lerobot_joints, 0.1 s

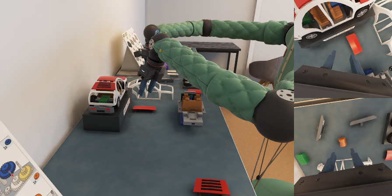R joints 90 25 -88 91 -91 91 -44, 826 2 949, 0 0 -100, -94 -33 0, 45. L joints 70 70 -64 117 78 -82 21, 727 396 974, 31 -10 -94, -41 -91 -5, 44. Torso joints 604. Camera 418 1312 1336, 29 -88 -38, -95 -32 1
{"right_j1.pos": 89.5, "right_j2.pos": 25.3, "right_j3.pos": -88.1, "right_j4.pos": 90.8, "right_j5.pos": -90.8, "right_j6.pos": 91.4, "right_j7.pos": -44.0, "right_grip.pos": 41, "left_j1.pos": 70.4, "left_j2.pos": 69.9, "left_j3.pos": -64.0, "left_j4.pos": 117.4, "left_j5.pos": 77.9, "left_j6.pos": -82.5, "left_j7.pos": 20.5, "left_grip.pos": 40, "t1.pos": 604.3}

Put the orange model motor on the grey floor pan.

{"right_j1.pos": 88.1, "right_j2.pos": 25.3, "right_j3.pos": -88.8, "right_j4.pos": 90.7, "right_j5.pos": -92.0, "right_j6.pos": 90.1, "right_j7.pos": -43.6, "right_grip.pos": 41, "left_j1.pos": 69.6, "left_j2.pos": 68.3, "left_j3.pos": -63.7, "left_j4.pos": 115.3, "left_j5.pos": 73.8, "left_j6.pos": -80.7, "left_j7.pos": 28.0, "left_grip.pos": 37, "t1.pos": 604.2}
